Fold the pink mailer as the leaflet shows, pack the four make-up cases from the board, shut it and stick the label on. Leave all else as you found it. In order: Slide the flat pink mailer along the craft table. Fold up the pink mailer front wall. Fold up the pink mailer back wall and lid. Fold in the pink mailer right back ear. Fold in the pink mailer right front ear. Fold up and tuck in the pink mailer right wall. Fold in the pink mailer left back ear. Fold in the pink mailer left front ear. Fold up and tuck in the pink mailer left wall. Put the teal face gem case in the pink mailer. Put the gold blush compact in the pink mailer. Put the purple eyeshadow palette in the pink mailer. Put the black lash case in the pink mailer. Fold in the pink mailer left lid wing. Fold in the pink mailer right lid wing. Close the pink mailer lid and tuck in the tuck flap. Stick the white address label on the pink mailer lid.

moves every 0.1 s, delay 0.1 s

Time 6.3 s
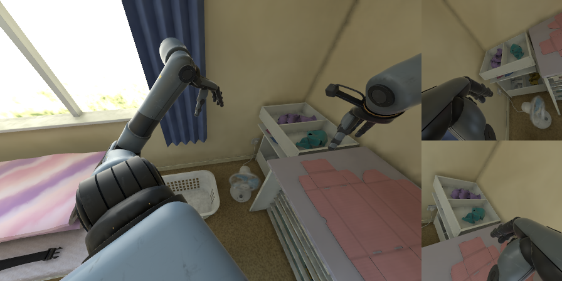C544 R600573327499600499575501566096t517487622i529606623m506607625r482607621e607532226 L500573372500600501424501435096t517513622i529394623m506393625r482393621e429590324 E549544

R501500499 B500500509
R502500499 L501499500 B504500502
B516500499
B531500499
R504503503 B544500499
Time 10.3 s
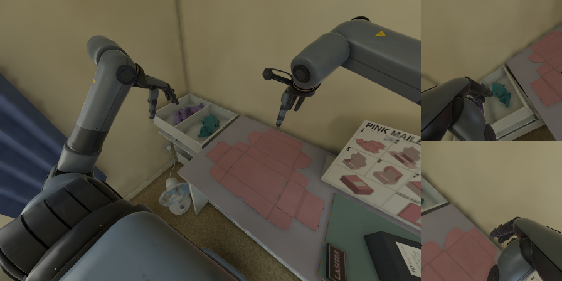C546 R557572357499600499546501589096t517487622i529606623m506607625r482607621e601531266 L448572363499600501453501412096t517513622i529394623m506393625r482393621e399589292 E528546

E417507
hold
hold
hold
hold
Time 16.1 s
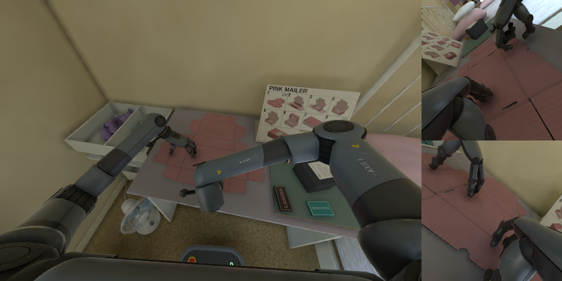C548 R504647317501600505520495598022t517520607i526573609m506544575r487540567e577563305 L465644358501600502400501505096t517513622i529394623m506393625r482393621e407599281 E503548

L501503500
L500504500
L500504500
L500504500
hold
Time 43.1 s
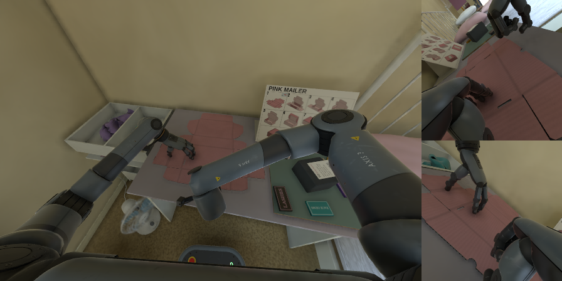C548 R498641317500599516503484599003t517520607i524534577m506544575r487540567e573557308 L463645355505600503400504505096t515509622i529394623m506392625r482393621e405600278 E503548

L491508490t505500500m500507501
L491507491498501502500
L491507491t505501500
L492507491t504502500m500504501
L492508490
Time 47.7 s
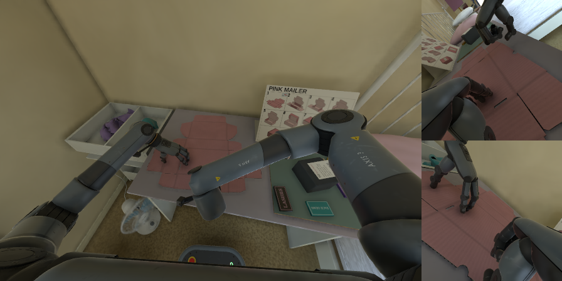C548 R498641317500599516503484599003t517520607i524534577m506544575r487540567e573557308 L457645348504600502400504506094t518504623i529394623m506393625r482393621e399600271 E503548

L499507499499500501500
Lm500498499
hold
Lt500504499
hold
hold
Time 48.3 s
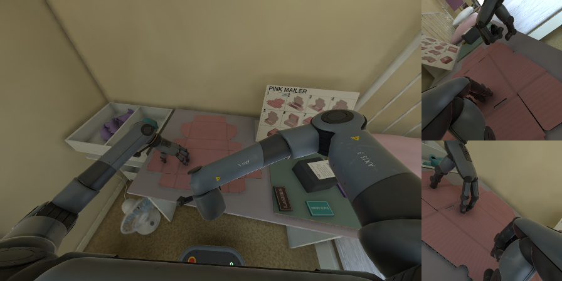C548 R498641317500599516503484599003t517520607i524534577m506544575r487540567e573557308 L457645347503600502400503506095t518505623i529394623m506392624r482393621e399600271 E503548

Lm500499500
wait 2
L509500502499499501500
L522494506499496501500
L534493510499494502500m500500501
L538495511499493502500t500504500m500501500
L540498511500493502500t499505500m500502500
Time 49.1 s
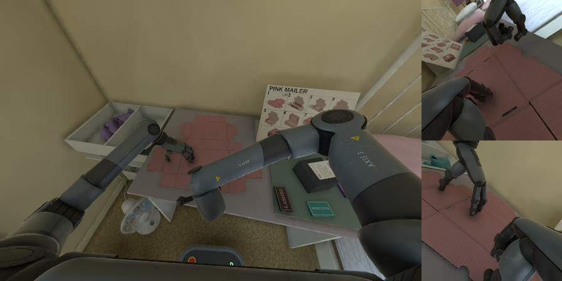C548 R499641317500599516503484599003t517520607i524534577m506544575r487540567e573557307 L465643349502600501400502500096t518508622i529394623m506391625r482393621e403600274 E503548

L537498511500494501500
L524499507500496500500
hold
L500500500
hold
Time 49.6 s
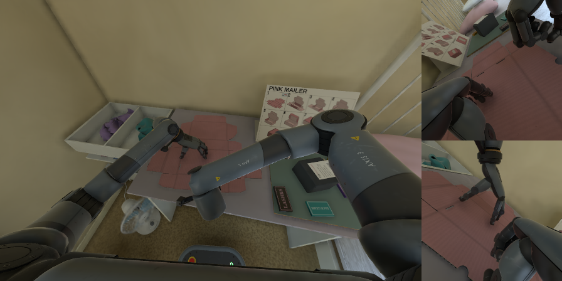C548 R498641317500599516503484599003t517520607i524534577m506544575r487540567e573557307 L480643353500600500400500491096t517513622i529394623m506393624r482393621e411602280 E503548

hold
hold
Lt500501500i500498500
Lt500507497i501492496m500495498r500498499
Lt500515492i502486492m500489494r499492495
Lt500521487i502481487m500481487r499488492
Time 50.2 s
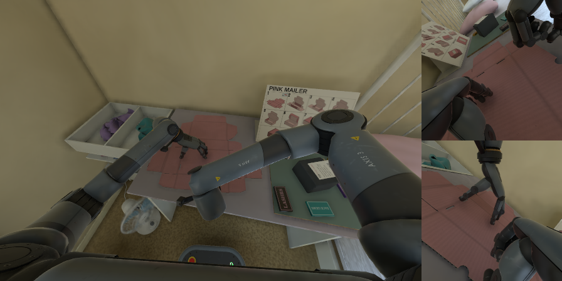C548 R499641317500599516503484599003t517520607i524534577m506544575r487540567e573557307 L480643353500600500400500492096t517514621i529393623m506392624r482393621e411602280 E503548

Lt500517488i502481485m500482486r498480486
Lr498485489
Lm500494495r499491492
Lr500496496
hold
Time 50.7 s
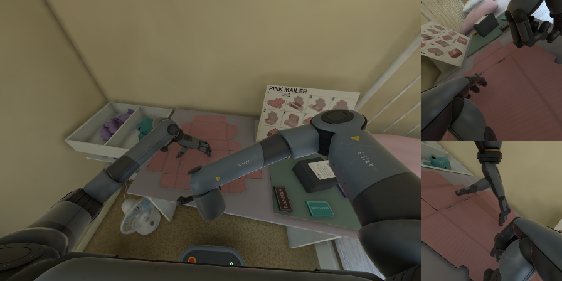C548 R499641317500599516503484599003t517520607i524534577m506544575r487540567e573557307 L480643353500600500400500492096t517534610i532371607m506370608r480371606e411602280 E503548

Lt500501498
hold
L500507500
L501520500
L501523500
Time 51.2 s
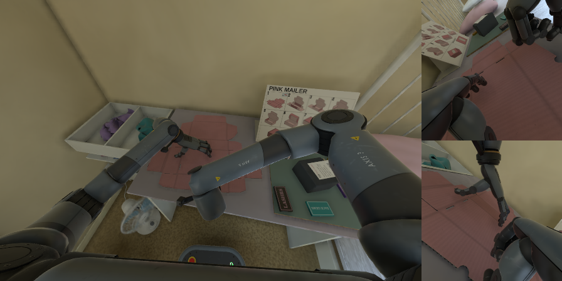C548 R499641317500599516503484599003t517520607i524534577m506544575r487540567e573557307 L480645354500600500400500492096t517536607i532370606m506369608r480369604e411602280 E503548

L501513500
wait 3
Lt501501499
L499504499
Lt501502499
L500504499
L500504499m500502502
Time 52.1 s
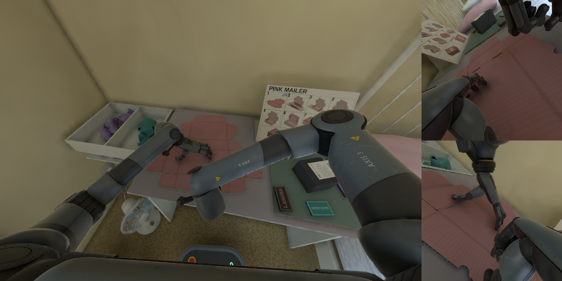C548 R499641317500599516503484599003t517520607i524534577m506544575r487540567e573557308 L480649354501600501400501492096t517537606i532370606m506368607r480369604e412604279 E503548

L500505499t500501499
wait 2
L499505498499501502500m500503502
L498505497499502502500
L497504495499503502500
R500500500 L497505494499503502500
L496505494499504502500m500504503
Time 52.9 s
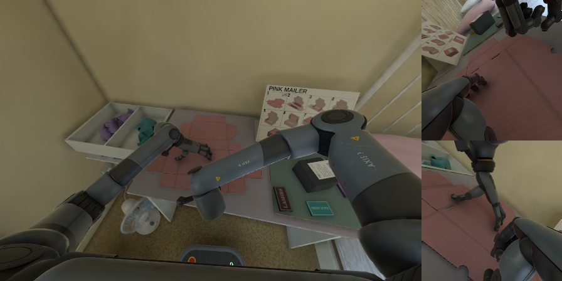C548 R498641317500599516503484599003t517520607i524534577m506544575r487540567e573557308 L479649353501600501400501494096t517537606i532370606m506367606r480369604e411604279 E503548

L496505494499504502500
L496505494499504502500m500505504
L496505494499504502500m500506504
L496505494499504502500m500507504
L496505494499504502500
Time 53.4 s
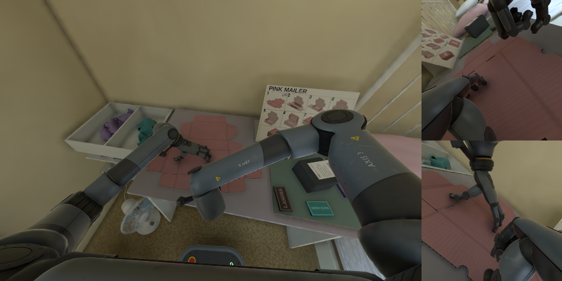C548 R498641317500599516503484599003t517520607i524534577m506544575r487540567e573557308 L478650351501600501400501500096t517537606i532370606m506366606r480369604e410603278 E503548

L496505494m500508505
L497505496
Lm500508505
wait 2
L498488498m500509505
L498474498
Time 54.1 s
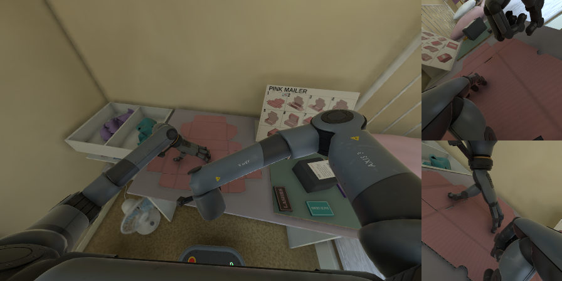C548 R498641317500599516503484599003t517520607i524534577m506544575r487540567e573557308 L478649350501600501400501502096t517537606i532370606m506367607r480369604e410603278 E503548

L500477500m500501501
L500491500t499500500m500495497
Lt499500500m500494496
Lt500499500
Lt501500500
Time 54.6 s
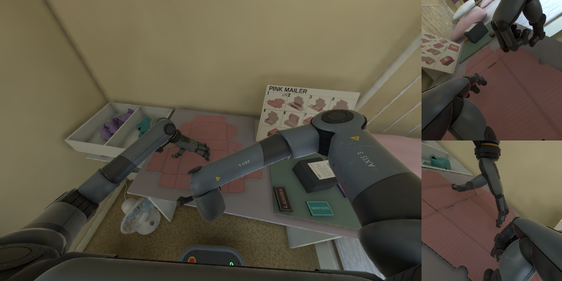C548 R498641317500599516503484599003t517520607i524534577m506544575r487540567e573557307 L477642350499600501400499502096t516537606i532370606m506371609r480369604e408601279 E503548

Lt501498502i500503503m500507503r500502501
Lt500493507i499511510m500534508r502519508
Lt500484512i498518514m500570493r506565504
Lt500480512i498519513m500573468r507580478
Li498515508m500548461r505562454
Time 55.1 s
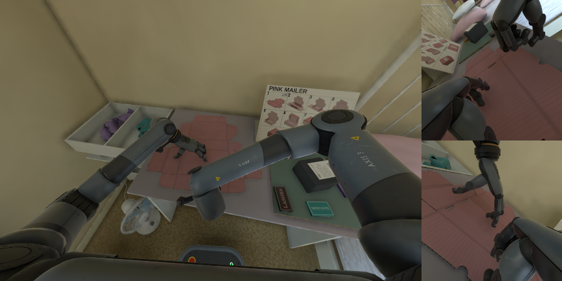C548 R499641317500599516503484599003t517520607i524534577m506544575r487540567e573557307 L477642350499600501400499503096t517525616i530383618m506425609r484416613e408601279 E503548

Lt500491504
hold
Lr500501495
hold
Rt500508500i500507515
Rt500505499i502532531
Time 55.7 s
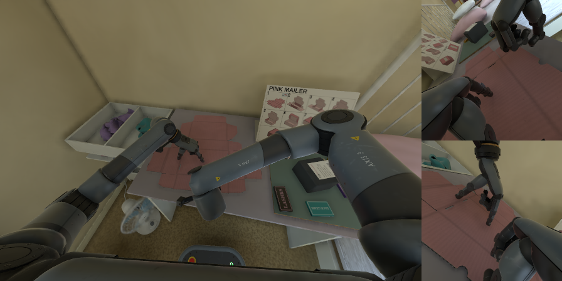C548 R499641317500599516503484599003t517520607i524534577m506544575r487540567e573557307 L477642350499600501400499503071t517513622i529394623m506457575r487459567e408601279 E503548

Rt500497500i503537528
Rt500489502i503533515
Rt500486509i502525513
Rt500486514i502521517
Rt500484513i502518513
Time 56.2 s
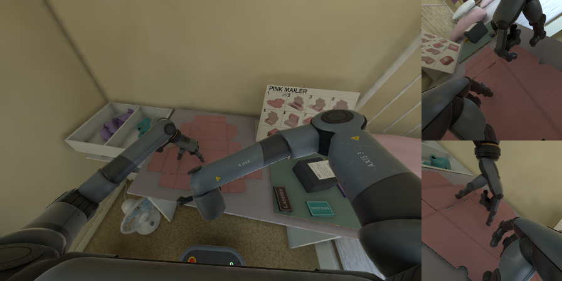C548 R499641317500599516503484599029t517515611i527577612m506544575r487540567e573557307 L477642350499600501400499503071t517513622i529394623m506457575r487459567e408601279 E503548

Rt500483507i502516505
Rt500482501i501511501
hold
Ri500504499
Ri500503499
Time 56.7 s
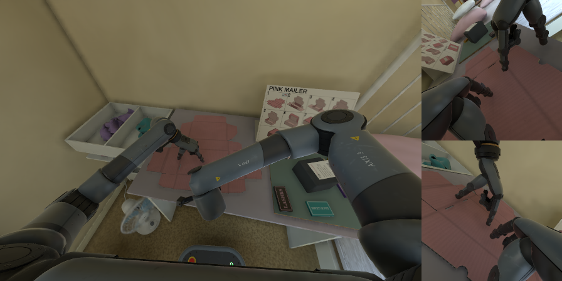C548 R499641317500599516503484599067t517489622i529603625m506544575r487540567e573557307 L477642350499600501400499503071t517513622i529394623m506457575r487459567e408601279 E503548

hold
hold
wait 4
R511499508499500500500t500511502i499492501 L492500504500494500500t499496501i499509501
R522499517498500500500t500516501i499486501 L483499508500487500500t500491502i499514502
R527499521497501500500t500517496i499486499 L480500509499484501500t500489501i499515498
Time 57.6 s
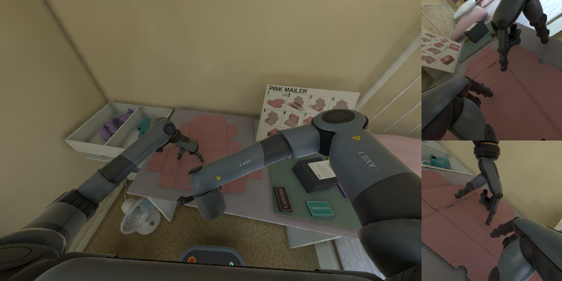C548 R500641318500599515503485599067t517490622i529603624m506544575r487540567e575556307 L476642350499600501400499499069t517512622i529397624m506457575r487459567e408601278 E503548

R527499520497501500500t500513491i499488493 L481500508499483501500t500488500i499513492
R527499521497500500500t500513485i499487485 L480500508500484501500t500489496i499512487
R527499520497500500500t500511489i499489487 L480498509500484500500t500488488i499511487
R527499520497501500500t500509493i499491492 L480499509500484500500t500488485i499509492
R527499520497501500500t500504499i500496499m500500499r500500498 L480500509500484501500t500490488i500503497
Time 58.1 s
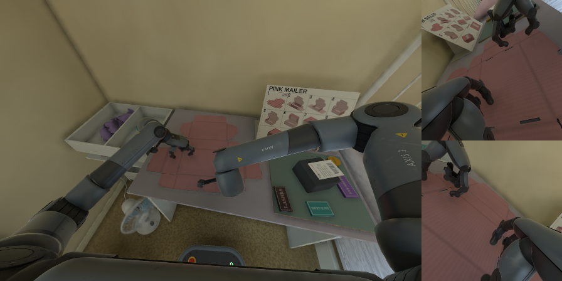C548 R515640329500600510503490599029t517515610i527578611m506544575r487540567e590549302 L465642355498600499405498469037t517492619i527422612m506457575r487459567e403601273 E503548

R527499520497501500500t500502499i500500499m500501500r500500499 L480501509500484501500t500495495i500503500
R527498521497501500500i500498499m500500501 L480500510500484501500t500497499i500502500
R527498521497501500500t500509497i499490496m500500498r500500499 L480500509500484501500t500498499i500502499
R526499520497500500500t500501500i500498500m500499500r500500501 L481499509500484501500t500493499i499506498m500500498r500500498
R526499519497500500500t500498501 L481499508499484501500t500499500i500501500m500500499r500501500
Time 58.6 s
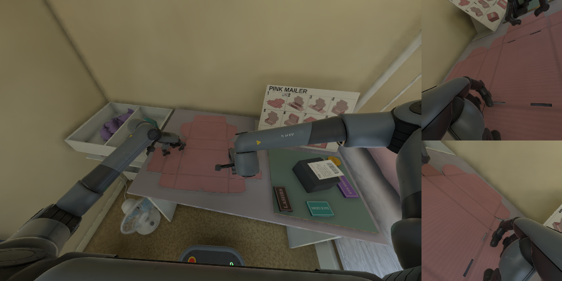C548 R529640339501600504505496600020t517521607i526571608m506544575r487540566e600543295 L454642360498600498419497442024t517482608i526427609m506457575r487459567e401602269 E503548

R527499520497501501500t500496501m500500501r500500501 L480499508499484501500t500499500i500498501
R528499521497501501500 L480500509500484501500t500501500m500500501r500500501
R528499520497501500500 L480500510500484501500
R527498520 L480500509500484501500
R526499520497500500500 L481499509500484501500
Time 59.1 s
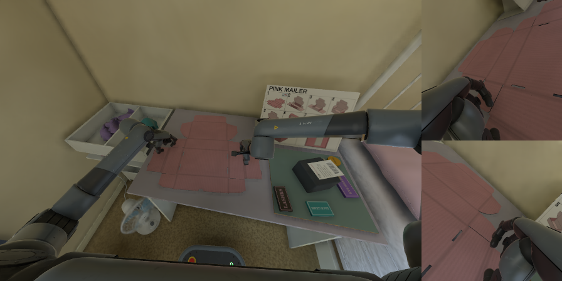C548 R544639350500600498506502600022t517520608i526573609m506544575r487540567e606540290 L444641365497600496440495420021t517480607i526427609m506457575r487460567e400602267 E503548

R527499520497501500500 L481499509500484500500
R525501520497501500500 L481501509500484501500
R517511513 L483508507500487501500
R508520506 L487513506500490501500
R502517502 L493510504500494500500
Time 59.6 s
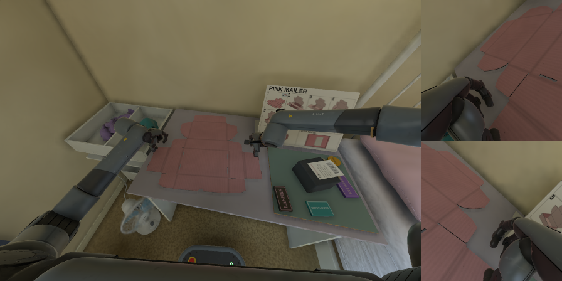C548 R557641360500600494507506600022t517520607i526573609m506544575r487540567e607540288 L434643370498600494465494407022t517480607i526427609m506457575r487460567e401604266 E503548

L498503501
hold
hold
hold
hold
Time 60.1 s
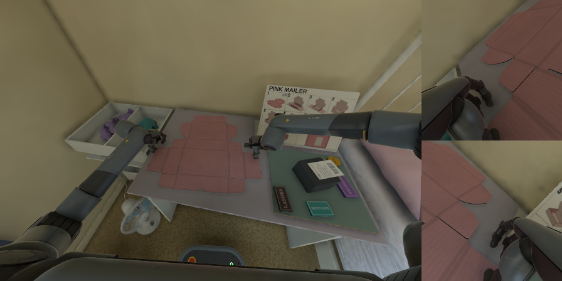C548 R557645360500600494507506600022t517520607i526573609m506544575r487540567e607542289 L432645371498600494470494405022t517480607i526427609m506457575r487460567e402604266 E503548

R500500499
R500499498
R500499498
hold
hold
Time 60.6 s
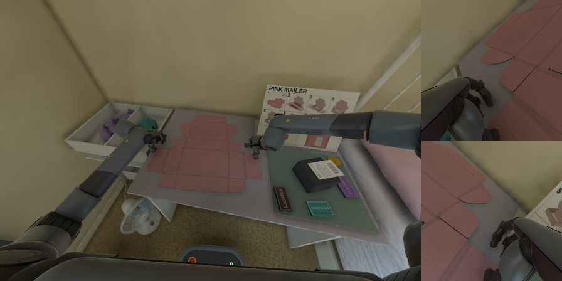C548 R557645360500600494507506600022t517520607i526573609m506544575r487540567e607542289 L432645371498600494470494405022t517480607i526427609m506457575r487460567e402604266 E503548

R499510499 L503507500501500501500
R499518498499500501500 L506512500502499501500
R499515499 L505510500
hold
hold
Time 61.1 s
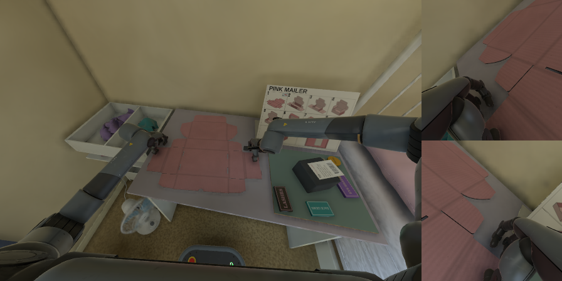C548 R557650359499600493507507599022t517520607i526573609m506544575r487540567e606545290 L434648371497600496471495405022t517480607i526427609m506457575r487460567e403606265 E503548

hold
hold
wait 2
R500501499 L500501500
hold
R500501500 L500501499
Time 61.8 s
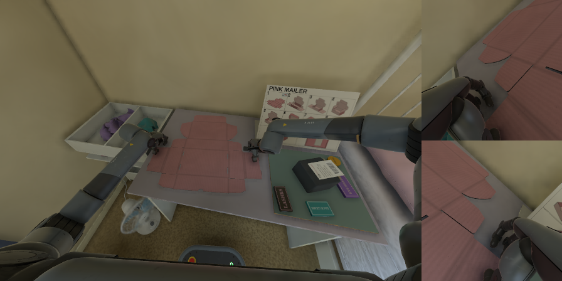C548 R557650359499600493507507599022t517520607i526573609m506544575r487540567e606545290 L434649371497600496471495405022t517480607i526427609m506457575r487460567e403606265 E503548

R500501500
L500501500
hold
R500501500
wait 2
R500501499 L500501499
R501501498501501500500 L501501497
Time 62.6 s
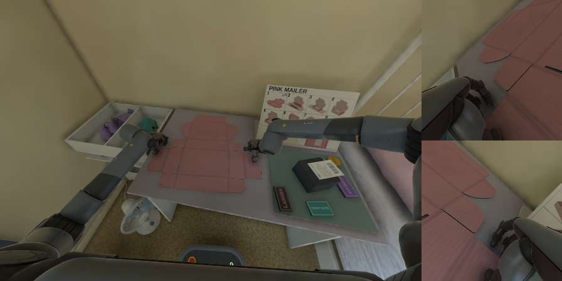C548 R557651359499600493507507599022t517520607i526573609m506544575r487540567e606545290 L434649371497600496471496405022t517480607i526427609m506457575r487460567e403606265 E503548

R502501496 L501501495
R501501495 L500501495
R500501495t500499501 L499501496t500501501
R500501495 L499501497499501500500
R500501494 L500501497i500501500
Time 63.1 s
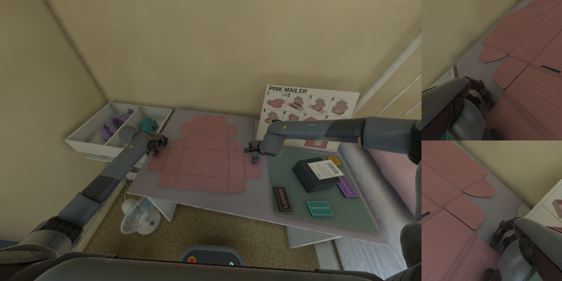C548 R557651357499600494508506599021t517521607i526573609m506544575r487540567e607545289 L434649369497600496471496405022t517480607i526427609m506457575r487460567e403606263 E503548

R499501493500501500500t500498501 L500501497500501500500
R499501492500502500500 L500501497500501500500
R499501489500502500500 L500501497500502500500
R500501488500502499500 L500501497500502500500
R499500488500502499500 L500501497500502500500
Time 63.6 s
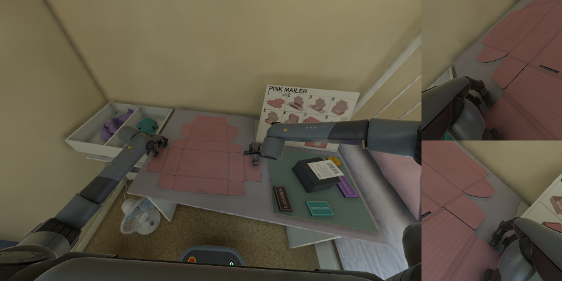C548 R557651353499600494510506599022t517520608i526573609m506544575r487540567e608545288 L434649368498600496468495405021t517480608i526428609m506457575r487460567e402606262 E503548

R499500488500502500500 L500501497500502500500
R499501488500502500500t499499501 L500501497500502500500i500499500
R499501488500502500500 L500500496500502500500t499502500
R499501488500502500500t499499500 L500500496500502500500
R500501488500502500500 L501501497500502500500
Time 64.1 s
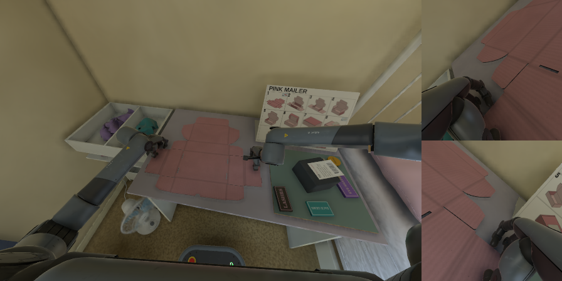C548 R556651347499600494514506599022t517519608i526573609m506544575r487540567e610545286 L434649366497600496465495407022t517480608i526427609m506457575r487460567e401606261 E503548

R499500488 L501501497500502500500t500499500i500501500
R499500489500502500500 L501501497500502500500t501499500
R499500491t500501500 L500501497500502500500t501496499i500504499m500500499r500500498
R500501493 L500501498t501494499i500507498m500500497r500500497
R500501497 L500500499t501494499r500500497
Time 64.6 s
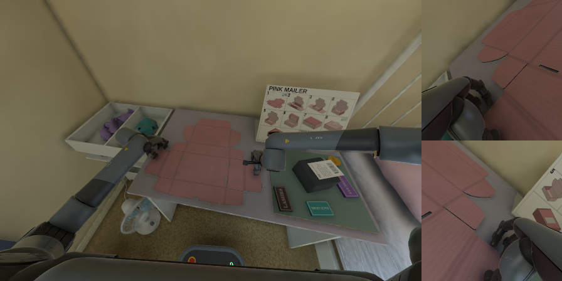C548 R556651341498600494517506598023t517519608i526573609m506544575r487540567e612545284 L434649364497600496461495408022t517480607i526427609m506456575r487460567e400605260 E503548

Lt500496500m500500497r500500497
Ri500499500 Lt500499500i500500501m500500497r500500497
Lt499506501i500494502m500500503r500500503
R500500499t501501500 L500500499
R499500497 L499501498
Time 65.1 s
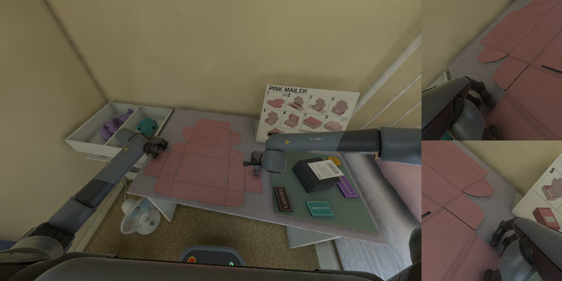C548 R556651340499600494517506598022t517520608i526573609m506544575r487540567e612545284 L435649364497600496461495408015t518476607i526431608m506457571r487460563e400605259 E503548

R499501495 L499501495
R499501492 L499501492
R498501490t500499500 L498502490i500499500
R498501488 L497501488
R498501486 L497501486
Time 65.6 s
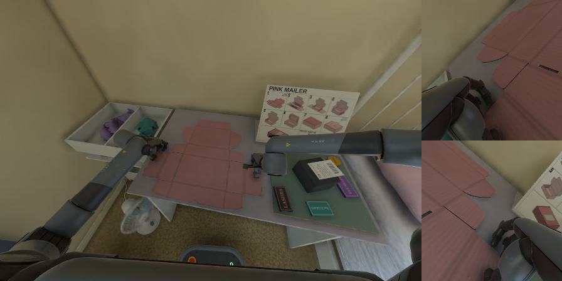C548 R555651337498600494517506598021t518520607i526573609m506544575r487540567e613545283 L434649361497600496461495408022t517480607i526427609m506456575r487460566e399605257 E503548

R497500484 L497501485
R497500484t499500501 L497501484i500501500
R497500484 L497501484
R497500484 L497501484
R497501484 L497500484i500502500
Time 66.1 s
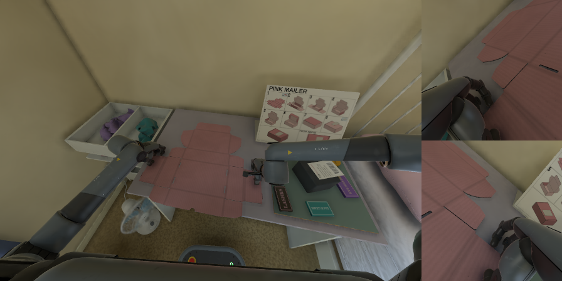C548 R554651329498600494517506598022t517520608i526573609m506544575r487540567e614545281 L432649353497600496461495408023t517480607i526426609m506456575r487460566e397605249 E503548

R497501484 L497500484
R496500483 L497500485
R497500484t500499500 L497501485
R497500484 L497501485
R497500484 L497501484
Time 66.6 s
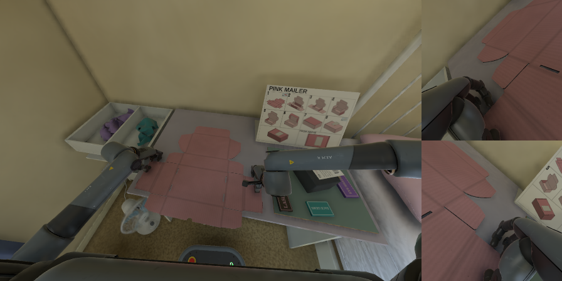C548 R552650320498600494517506598022t517520608i526573609m506544575r487540567e616546279 L431649345497600496461495408022t517480607i526427609m506456575r487460566e395604241 E503548

R497500484i500500499 L497501484
R497501485 L497500485
R497501486 L497500486
R497501487t501500500i500500501 L498501488i500500501
R498501489 L498501489
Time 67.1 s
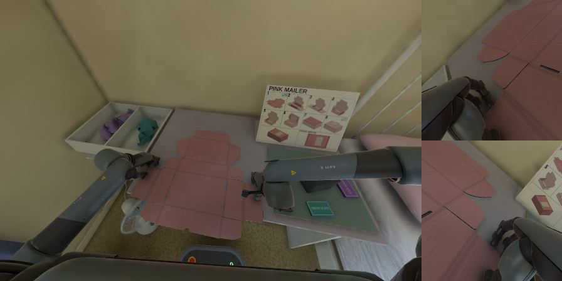C548 R550651312498600494517506598022t517519608i526573608m506544575r487540567e617547277 L429649337497600496461495408022t517480607i526428609m506456575r487460566e393602232 E503548

R498501490 L498501490
R498501492i500499500 L498501492i500500499
R499501495 L499501495
hold
Rt500501500
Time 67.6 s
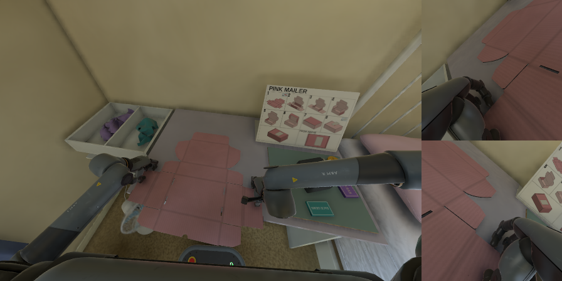C548 R550651307498600494517506598023t518520607i526573609m506544575r487540567e617548277 L428649332497600496461495408022t517480607i526427609m506456575r487460566e393601228 E503548

hold
R500500500 Li500500501
R499494502 L503495503
R496483508i500498499 L508486509
R493475511i500499500 L514479512
R490473510i500501500 L519478512
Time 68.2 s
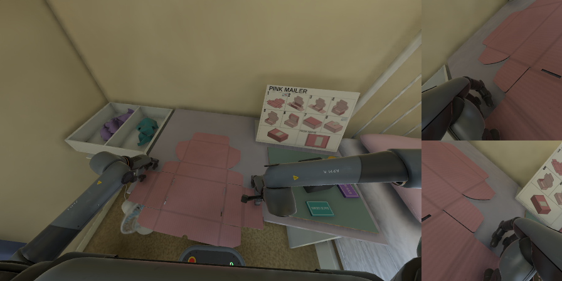C548 R549647309498600494517506598021t518520607i526572609m506544575r487540567e617546277 L430647334497600496461495408022t517481607i526427609m506456575r487460566e392601230 E503548

R489473510t500499500i500501500 L521479512
R489473510 L521480511
R491479507 L516485508
R495490503 L507492504
hold
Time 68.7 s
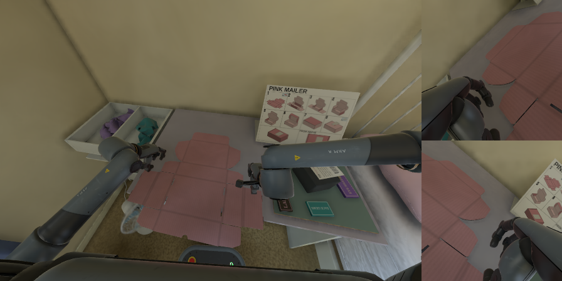C548 R544634314499600494517506598022t518520607i526573609m506544575r487540567e616539278 L440636339497600496461495408022t517481607i526427609m506456575r487460566e393603240 E503548

hold
L500500500
B496500500
B485500500
B470500500
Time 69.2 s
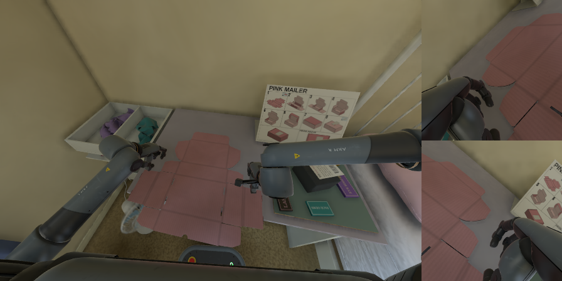C548 R543633313499600494517506598022t518520607i526573609m506544575r487540567e616539278 L440636339497600496461495408022t517481607i526427609m506456575r487460566e393603241 E503548

B457500500
B448500500
B444500499
B445500499
B452500499
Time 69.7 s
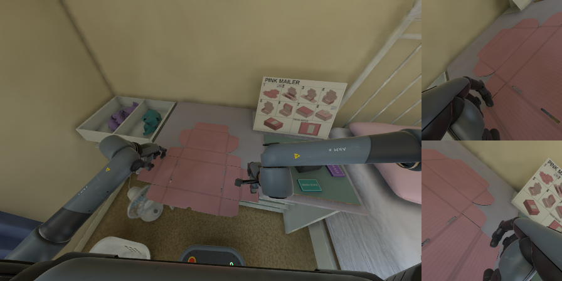C548 R543633314499600494517506598022t518520607i526573609m506544575r487540567e616539282 L440635340497600496461495408022t517481607i526427609m506456575r487460566e394603244 E503548

B463500500
B478500500
hold
hold
hold
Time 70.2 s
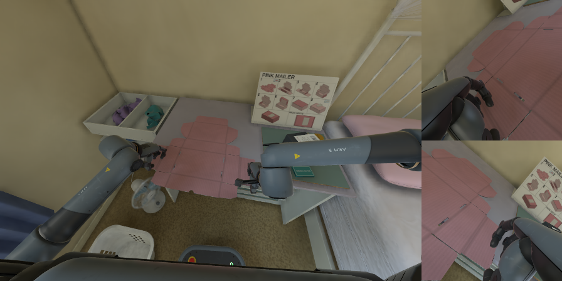C548 R543633314499600495517506598022t518520607i526573609m506544575r487540567e616539279 L440635340497600496461495408022t517481607i526427609m506456575r487460566e393603241 E503548

hold
hold
R500499499
hold
hold
